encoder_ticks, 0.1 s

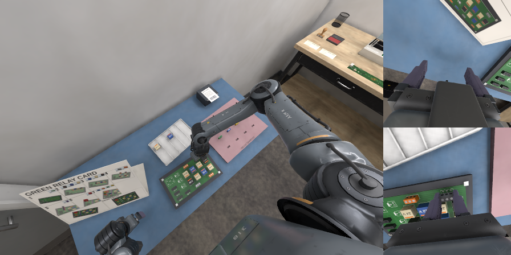R joints 66 39 -112 103 -56 -27 -27, 342 -197 908, 0 0 -100, -5 -100 0, 30. L joints -27 5 -5 124 14 -98 2, 275 251 960, 0 0 -100, 17 -99 0, 94. Torso joints 626. Base. Camera 209 -38 1738, 34 -27 -90, -61 -79 0
2794,2494,771,3223,1406,1744,1738,30,1744,2101,1994,3464,2210,937,2069,94,626,0,0,2048

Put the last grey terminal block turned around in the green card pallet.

2787,2492,769,3215,1415,1741,1733,21,1744,2100,1995,3464,2210,937,2068,94,626,0,0,2048
